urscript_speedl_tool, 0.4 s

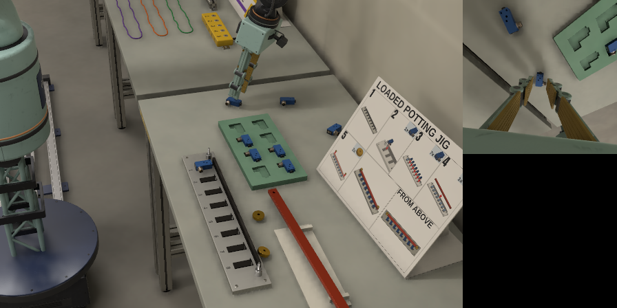R 46 1044 1718, -25 97 5, -46 -7 -88, 38. Base. Camera 1957, 1 60 80, 100 -2 0

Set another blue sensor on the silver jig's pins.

speedl(in_tool([0.003, 0.001, 0.011, 0.00, 0.00, 0.00]), a=5)
rq_move(199)
set_base([0.000, 0.000, 0.000])
